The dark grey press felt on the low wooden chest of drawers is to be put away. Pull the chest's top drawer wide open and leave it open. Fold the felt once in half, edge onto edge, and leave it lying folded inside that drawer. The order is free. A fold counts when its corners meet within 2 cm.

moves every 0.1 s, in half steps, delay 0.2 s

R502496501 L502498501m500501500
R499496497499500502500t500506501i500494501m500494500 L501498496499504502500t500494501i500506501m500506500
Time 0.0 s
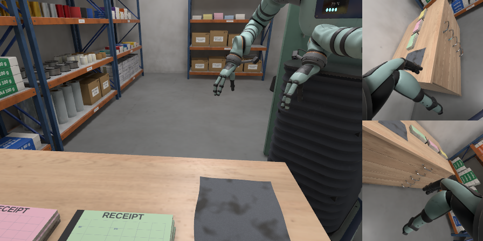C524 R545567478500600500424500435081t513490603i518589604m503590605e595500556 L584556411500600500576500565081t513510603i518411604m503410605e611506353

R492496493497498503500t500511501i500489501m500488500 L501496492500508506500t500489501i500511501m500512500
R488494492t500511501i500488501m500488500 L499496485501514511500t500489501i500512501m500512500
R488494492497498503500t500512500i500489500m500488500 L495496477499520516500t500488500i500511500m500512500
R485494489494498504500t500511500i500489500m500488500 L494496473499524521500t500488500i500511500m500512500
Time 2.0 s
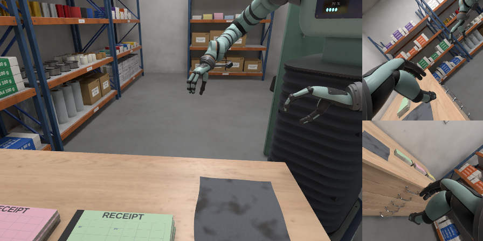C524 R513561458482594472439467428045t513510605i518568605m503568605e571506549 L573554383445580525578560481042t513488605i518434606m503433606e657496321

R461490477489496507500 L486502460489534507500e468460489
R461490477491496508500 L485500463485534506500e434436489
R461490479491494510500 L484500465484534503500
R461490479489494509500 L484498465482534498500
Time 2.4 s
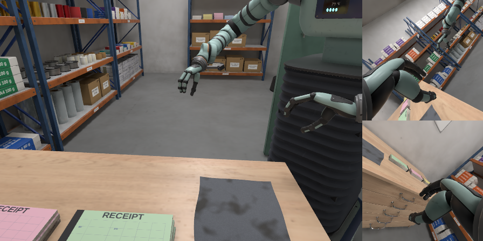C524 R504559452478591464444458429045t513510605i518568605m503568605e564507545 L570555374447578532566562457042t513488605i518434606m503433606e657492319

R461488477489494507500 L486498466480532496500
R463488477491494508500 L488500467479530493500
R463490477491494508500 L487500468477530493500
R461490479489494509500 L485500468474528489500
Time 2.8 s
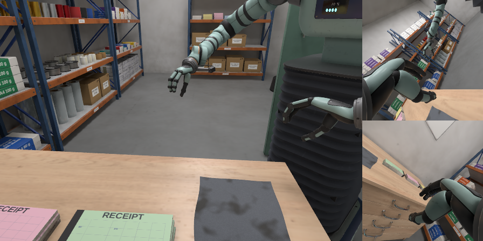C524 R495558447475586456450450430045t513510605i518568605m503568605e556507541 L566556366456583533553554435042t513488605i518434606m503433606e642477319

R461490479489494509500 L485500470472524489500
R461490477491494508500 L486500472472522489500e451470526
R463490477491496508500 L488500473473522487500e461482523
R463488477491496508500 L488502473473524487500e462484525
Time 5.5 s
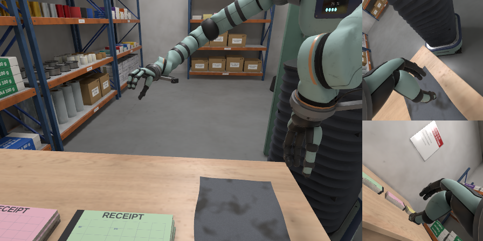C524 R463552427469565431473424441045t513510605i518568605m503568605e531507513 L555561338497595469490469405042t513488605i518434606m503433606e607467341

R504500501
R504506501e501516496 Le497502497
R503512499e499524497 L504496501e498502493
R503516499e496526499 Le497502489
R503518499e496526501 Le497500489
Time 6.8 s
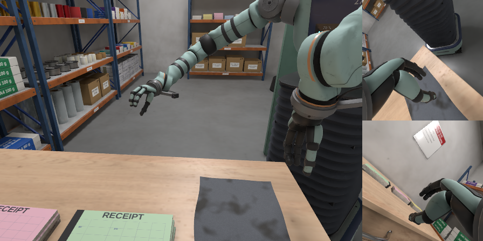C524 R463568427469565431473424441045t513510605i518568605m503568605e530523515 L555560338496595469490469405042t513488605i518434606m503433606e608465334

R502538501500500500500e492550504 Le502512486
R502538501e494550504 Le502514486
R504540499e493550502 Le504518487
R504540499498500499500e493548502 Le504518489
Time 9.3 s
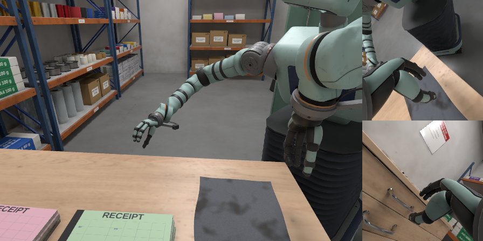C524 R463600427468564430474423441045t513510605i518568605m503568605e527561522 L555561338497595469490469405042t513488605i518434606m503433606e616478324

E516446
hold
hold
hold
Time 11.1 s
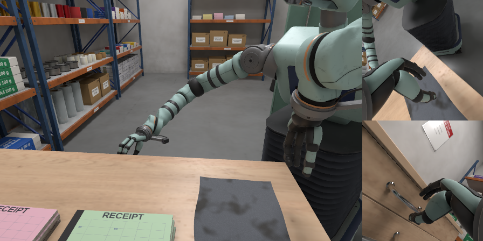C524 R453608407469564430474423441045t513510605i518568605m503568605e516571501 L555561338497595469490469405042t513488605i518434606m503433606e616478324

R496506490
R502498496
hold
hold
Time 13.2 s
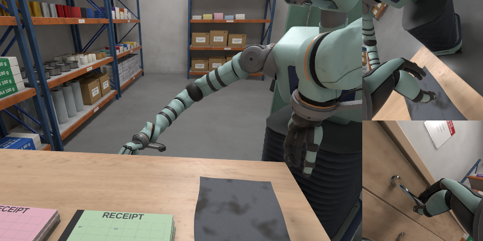C524 R451611404468564430474423441008t513529605i518548606m504552606e515572497 L555561338497595469490469405042t513488605i518434606m503433606e616478324

Rt502520491i499487493m500491497
Rt504532482i498479487m500487494
Rt505534480i498478487m501487494
R502492505t505532481m501487494
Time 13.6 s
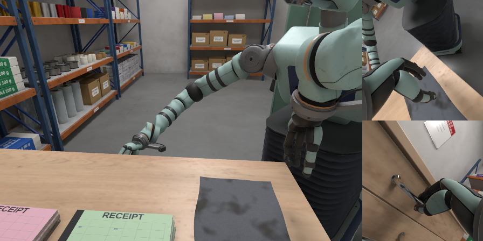C524 R451612403468564430474424441003t513533604i518545605m503552605e515573497 L555561337497595469490469405042t513488605i518434606m503433606e616478324

R504490521
R506488542t506529482
R510486569t505529482
R516486598
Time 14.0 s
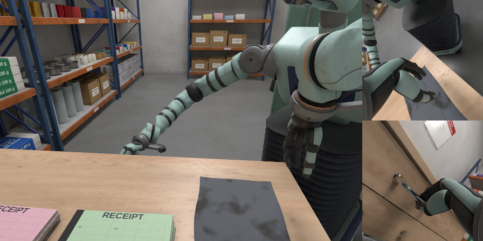C524 R451613404469565430474424441000t512537603i518545605m504551606e515573498 L555561337497595470490469405042t513488605i518434606m503433606e616478324

R517486615
R516486613
R513486603498500499500t506530481i499481490m500491495
R515486599
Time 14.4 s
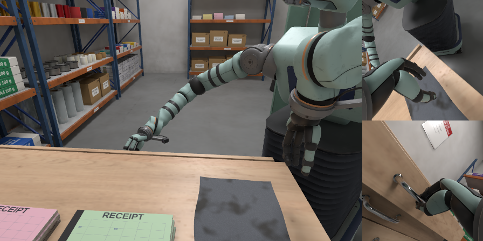C524 R453613425468565431473424441000t512536603i517543604m504548604e519568509 L555561338497595469490469405042t513488605i518434606m503433606e616477324

R514486601 L504498500
R514486606
R516486608 L504496502
R516486608m499493497
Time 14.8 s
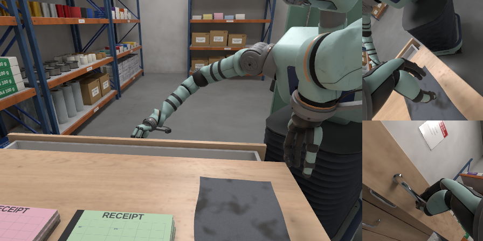C524 R454613446469565431473424441000t512537603i517542604m505547604e524561519 L555561338497595470490469405042t513488605i518434606m503433606e616478324

R514486606500504500500
R515484604500510500500
R517484605503514499500
R516484606503518499500
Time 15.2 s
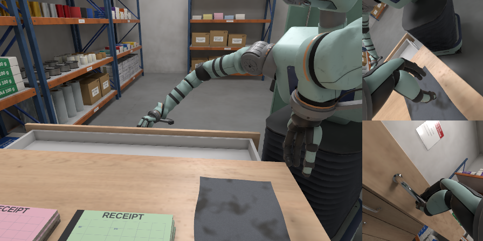C524 R456613469468565431471424441000t511537603i517542604m504548605e528555526 L555561338497595469490469405042t513488605i518434606m503433606e616478324

R517484605503520497500
R515484604503522497500
R515484604503522497500
R516484606503522497500t509530481i499485491m500491495
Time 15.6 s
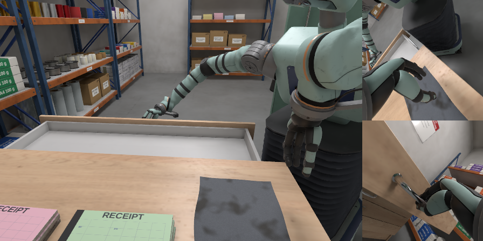C524 R458613491461568438462427444000t510537602i517541603m504549605e535551532 L555561338497595469490469405042t513488605i518434606m503433606e616478324

R514484606503522497500
R515484604503524497500
R515484604505524498500i499488493m500489494
R515482604505524498500
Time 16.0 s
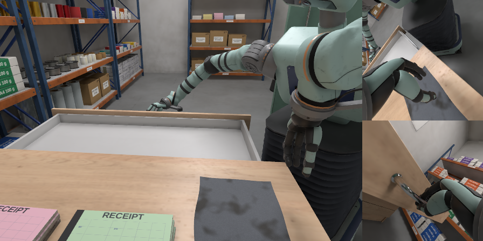C524 R460613514454571447452430448000t509537602i517539602m504550605e540549535 L555561338497595469490469405042t513488605i518434606m503433606e616478324

R516482602503522497500
R514482597503520499500t510528483i499486492
R511482578503518499500
R507482561503512499500
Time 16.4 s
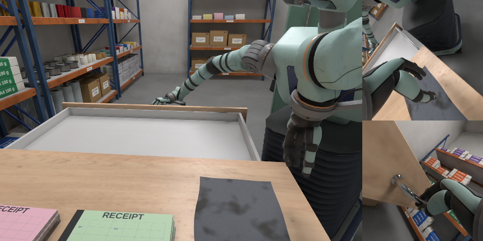C524 R462613536448574456443432454000t507537602i517537601m504551606e543550537 L555561338497595469490469405042t513488605i518434606m503433606e616478324

R505482545
R506482533
R503482519
hold
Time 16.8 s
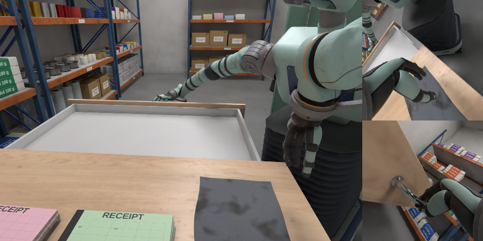C524 R463613548447575460440433456000t505536602i517534600m504550605e541556533 L555561338497595469490469405042t513488605i518434606m503433606e616478324

hold
R503492497500500500500
hold
hold
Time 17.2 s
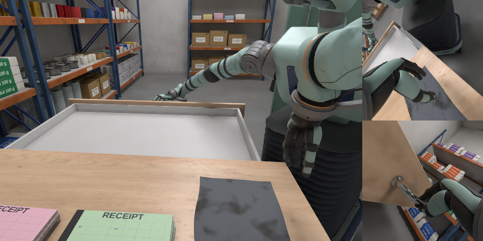C524 R463613548447574460440433456000t505536602i517534600m504550605e540559532 L555561338497595469490469405042t513488605i518434606m503433606e616478324

hold
R503492497500500500500
L504496500
hold
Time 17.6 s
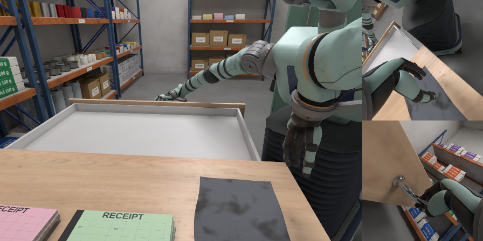C524 R463614548447575459440433456000t504538601i517533600m503549605e539560531 L555561338497595469490469405042t513488605i518434606m503433606e616478324

Rt513525486
R503490499i499492494
R501486503502504501500t506512495i500496498m500495498
R501480509502506501500t500499500i500500501m500500501
R500478511501506503500i500501501m500501500
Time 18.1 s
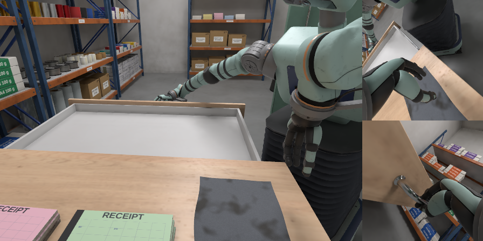C524 R463614548447575459440433456000t504539600i517533599m503548604e539560530 L555561338497595469490469405042t513488605i518434606m503433606e616478324

R501480509t501500500i500501500m500502500
R502486505500502500500t501503499i500502500m500502499
Rt501503499i500504500m500503499 L503496499
Rt505493500i501517503m499509499
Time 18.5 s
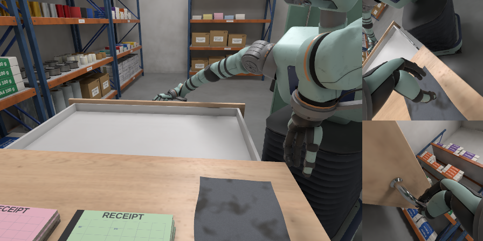C524 R463612549446574461439433457000t503531602i517535601m504551606e540558532 L555561338497595469490469405042t513488605i518434606m503433606e616478324

Rt509484501i501529503m499514498
Rt511479501i501529503m499517499
Rt508483501i500517502m500511500
R501496498t503493501i500506501m500502501 L502498501
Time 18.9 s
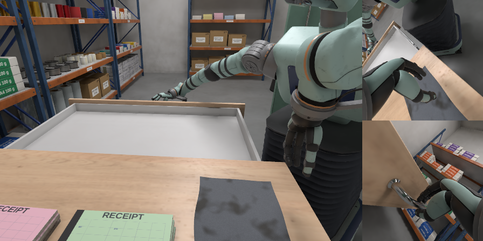C524 R463611549446574461439433457025t509522603i517555604m503562604e540558532 L555561338497595469490469405042t513488605i518434606m503433606e616478324

Rt500500501
L504496500
Rt499502500
hold
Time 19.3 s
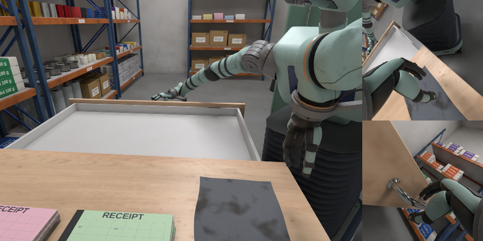C524 R463612549446575461439433457044t514511604i518566605m503567605e540558532 L555561338497595469490469405042t513488605i518434606m503433606e616478324

hold
R504494502
hold
R507488503
R517476507 L502498501
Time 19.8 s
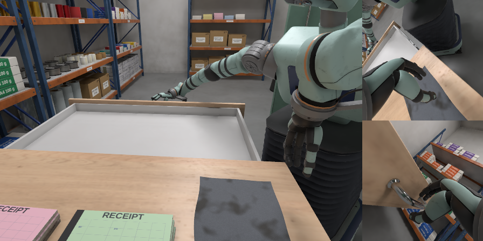C524 R463611550446575461439433457042t513512604i518566605m503567605e540558532 L555561338497595469490469405042t513488605i518434606m503433606e616478324

R529456514 Le495514491
R535440519 L503498499
R532420516 L502500496e496516488
R526406506 L501500498503500499500e495518487
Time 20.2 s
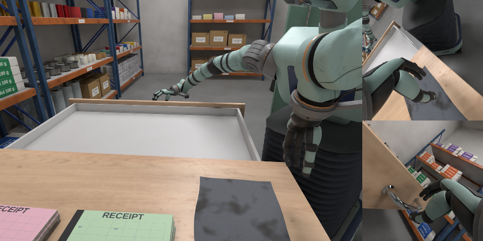C524 R467605552446575461439434457042t513512604i518566605m503567605e544551537 L555561338497595469490469405042t513488605i518434606m503433606e616479323

R521398491499498502500 L501500498e496516490
R516400476499496502500 L500502500e495516491
R509416452497492501500 L500502500502500501500e498516490
R503438425497488501500e523432497 Le498514490
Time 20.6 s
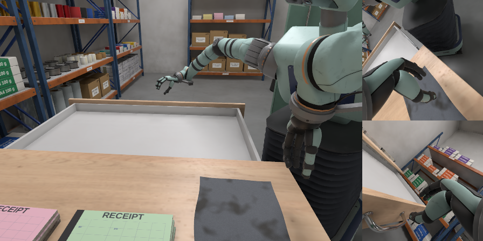C524 R472586553446575462439434457042t513512604i518566605m503567605e550528542 L555562337497596471490470405042t513488605i518434606m503433606e616482321

R502458408497484503500e539466505 L501500498
R498474402497482503500e540492508 L500500500502500501500e495516491
R497484399497482503500e533512509 L500502500e496520488
R496488396497482503500e528522510 L501502498502500501500e497518492
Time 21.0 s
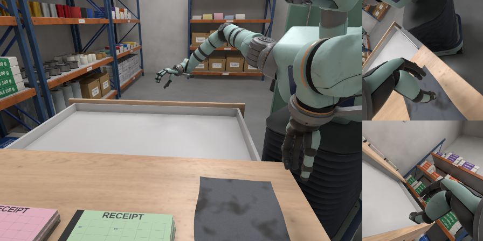C524 R473574535449574456443433452042t513512604i518566605m503567605e556512542 L554563337497596471490471405042t513488605i518434606m503433606e616484319

R496488396498484504500e520530508 L501502498502500501500e495518491
R495488398499484502500e514538508 L500502500503500499500e495518491
R495488398497482501500e502540505 L501502498503500499500e494516493
R495488398497484501500e487526501 L498502499504500502500
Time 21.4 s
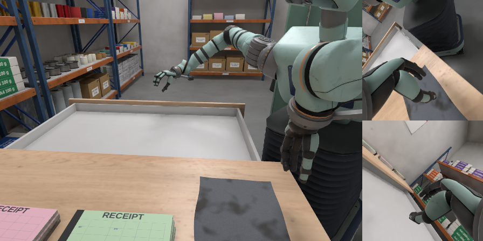C524 R473573512454573450450432446042t513512604i518566605m503567605e563515545 L554564337497596473490473404042t513488605i518434606m503433606e616487316

R495488398497484501500 L498504499
R496488396498484504500 L501504498502500501500
R496490396498484504500 L500504500503500499500
R495490398497482501500 L498504499503500499500
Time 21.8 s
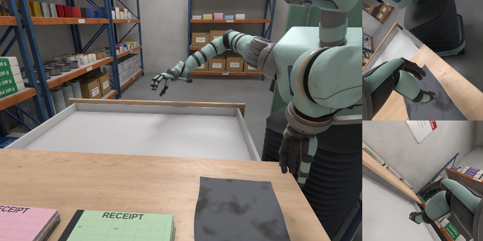C524 R473571489461573444458431441042t513512604i518566605m503567605e561520545 L553565337497597475490475404042t513488605i518434606m503433606e616490315

R495488398497484501500 L498504499504500500500
R495488398499484502500 L499504497
R499488398502484501500 L499504497502500501500
R502488397502486501500 L498504499502500501500
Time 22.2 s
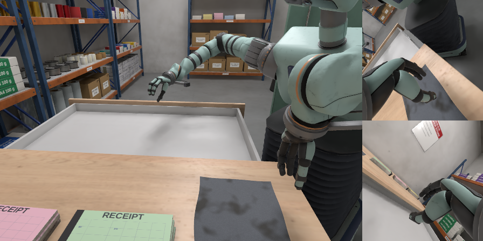C524 R473570466467571438466430437042t513512604i518566605m503567605e552523543 L552567337498597478490478403042t513488605i518434606m503433606e615491315

R506490396504486500500 L500504500503500499500
R513490397507488499500 L501504498504500500500
R518490399510490498500 L499504497
R523488399512490496500 L500504500502500501500
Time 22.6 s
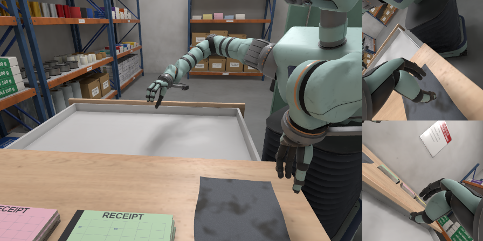C524 R475568443474573437473432432042t513512604i518566605m503567605e539524537 L552568336498598479490479403042t513488605i518434606m503433606e614493315

R529490399515492495500 L500502500
R533490399518492494500 L501502498503500499500
R529490415515494495500 L501502498
R523492440512496496500 L501502498502500501500
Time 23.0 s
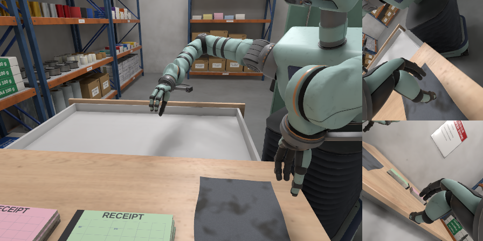C524 R481568421481580443476440423042t513512604i518566605m503567605e526523528 L551570336498598481490481402042t513488605i518434606m503433606e614494314

R518492456510496498500
R517492459507498499500 L502498501
R514492460507498499500e466494462
R514492462508498497500e468502467 L500500500502500501500
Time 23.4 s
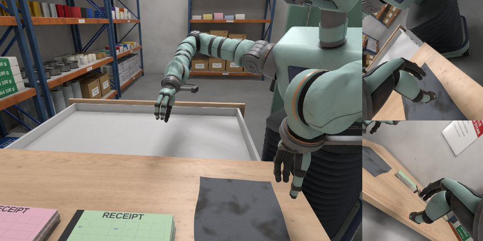C524 R486567407484586451478448417042t513512604i518566605m503567605e516520518 L551571336498598482490482402042t513488605i518434606m503433606e613495314

R516490461508498497500
R519492460509496499500
R519494460509496499500 L503500499
R522494448510496498500
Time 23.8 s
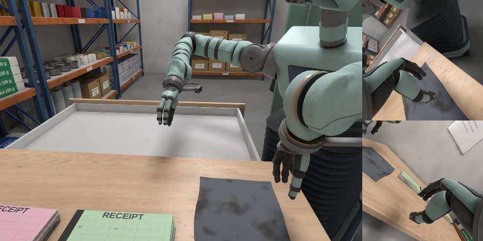C524 R489567399486589456478454414042t513512604i518566605m503567605e510521510 L550571336498599483490483402042t513488605i518434606m503433606e613495314

R529494425513494495500 L500500500503500499500
R535492406518494494500 L500500500
R536490398519492495500 L501502498
R536488398519492495500 L503500499502500501500
